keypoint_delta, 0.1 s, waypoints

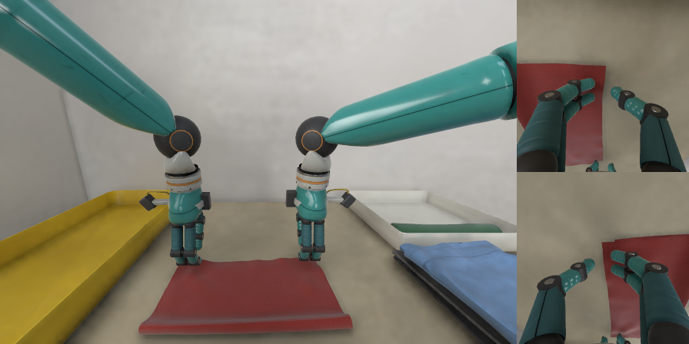R 100 254 344, 0 100 10, 0 10 -100, 23, tips 0 -20 145, 12 19 146, -12 19 146. L -132 254 331, 0 100 10, 0 -10 100, 22, tips 0 20 145, 12 -19 146, -12 -19 146. Base. Head 0 14. Camera 288, 0 25 97, 100 0 0

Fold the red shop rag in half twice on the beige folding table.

R500493503501502497501499488t500500500i500500500m500501500 L500493502500501498500499489t500500500i500499500m500499500 B499500500 E500502
